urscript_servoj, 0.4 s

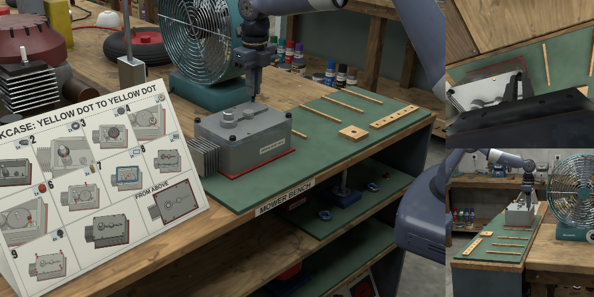R joints 3 49 56 0 75 10, 632 -28 142, 0 1 -100, -22 -98 -1, 12. Torso joints 528. Base. Camera -48 1046 653, 52 -71 -48, -81 -59 0
servoj([0.0533, 0.8592, 0.9801, 0.0076, 1.3039, 0.1669])
rq_move(227)
set_torso([0.528])
set_base([0.000, 0.000, 0.0000])

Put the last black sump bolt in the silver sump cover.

servoj([0.0533, 0.8647, 0.9832, 0.0066, 1.2953, 0.1670])
rq_move(255)
